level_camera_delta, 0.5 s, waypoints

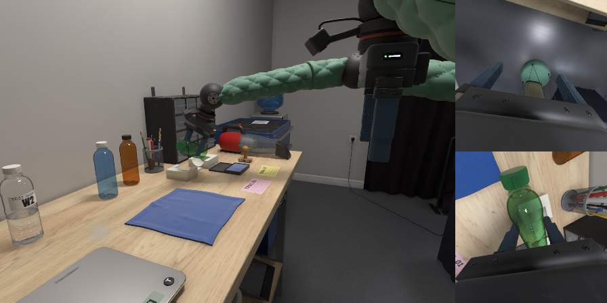R -134 217 880, -39 92 9, -81 -39 44, 51. L 203 75 337, 0 100 0, 39 0 92, 110. Camera 336, 0 25 97, 100 1 0

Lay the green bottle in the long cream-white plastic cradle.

R492527596541509491495 L500500500
